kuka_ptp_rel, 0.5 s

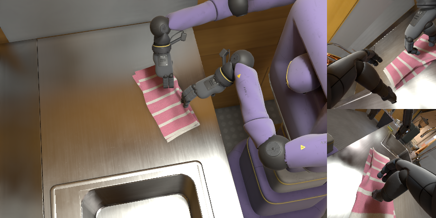R joints 46 28 -34 66 77 -81 -70, 529 -231 53, 0 1 -100, 11 99 1, 34, tips 17 13 106, 26 62 107, 7 62 107. L joints 68 -7 -88 86 22 -103 98, 449 -96 132, 12 2 -99, -97 -21 -12, 83, tips 17 11 104, 26 -92 106, 7 -92 106. Torso joints 471. Camera 662 502 1262, -7 -45 -89, -98 18 -1

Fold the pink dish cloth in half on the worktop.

R: PTP_REL {A1 1.29, A2 -0.18, A3 2.27, A4 -4.76, A5 -5.20, A6 7.82, A7 11.23}
R: GRIP(24.6)
R: SET_thumb({thumb_x 0.0, thumb_y 3.2, thumb_z -0.4})
R: SET_index({index_x 0.0, index_y -2.0, index_z -0.2})
R: SET_middle({middle_x 0.0, middle_y -1.5, middle_z -0.5})
L: PTP_REL {A1 -2.14, A2 -2.83, A3 0.36, A4 -6.32, A5 1.56, A6 5.46, A7 -3.14}
